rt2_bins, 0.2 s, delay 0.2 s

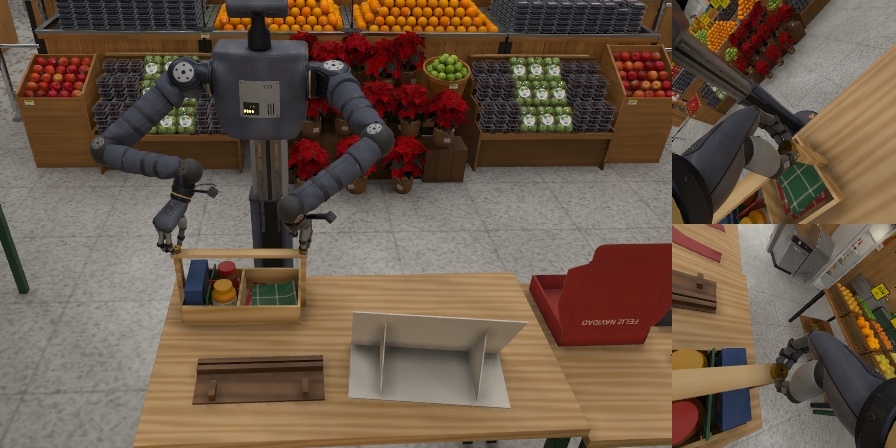R 453 -226 220, -1 0 -100, 84 -54 -1, 19, tips 11 31 123, 24 64 124, 5 64 124, -10 43 56, -22 42 51. L 451 145 220, 0 0 -100, 99 -14 0, 18, tips 19 -31 123, 23 -64 124, 5 -65 124, -11 -43 56, -22 -42 51. Base. Camera 1832 193 1231, -83 3 -56, 1 100 2

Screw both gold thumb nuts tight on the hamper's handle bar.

0 128 128 128 129 127 67 244 128 128 128 128 128 128 128 128 128 128 128 128 128 128 128 128 128 127 128 128 68 254 128 128 128 128 128 128 128 128 128 128 128 128 128 128 128 128 128 128
